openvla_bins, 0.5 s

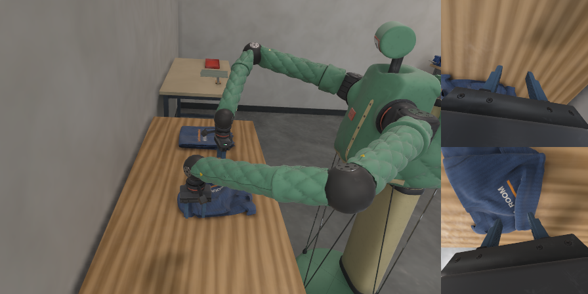R 1 55 1443, -6 87 48, -27 -48 83, 54. L -96 252 1129, -6 88 48, -99 1 -14, 50. Base. Camera 910, 6 -88 -47

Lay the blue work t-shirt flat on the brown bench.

121 149 97 125 182 158 124 113 140 89 127 139 134 116 128 128 128
